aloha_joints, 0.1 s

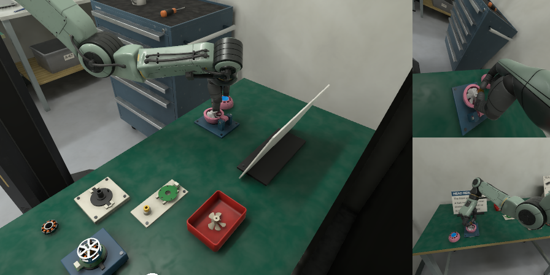R joints 4 35 66 38 -107 -94, 647 72 68, 0 0 -100, -16 99 0, 2, tips 22 40 128, 24 68 131, 8 54 76, -14 52 68. Torso joints 663. Base. Camera 711 -661 569, -9 75 -66, 99 13 1
[0.076, 0.615, 1.155, 0.657, -1.870, -1.640, 0.02, 0.022, 0.040, 0.128, 0.024, 0.068, 0.131, 0.008, 0.054, 0.076, -0.014, 0.052, 0.068, 0.663, 0.000, 0.000, 0.000]

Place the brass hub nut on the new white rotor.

[0.075, 0.617, 1.140, 0.657, -1.863, -1.644, 0.00, 0.023, 0.045, 0.126, 0.025, 0.062, 0.128, 0.008, 0.054, 0.075, -0.014, 0.052, 0.068, 0.663, 0.000, 0.000, 0.000]
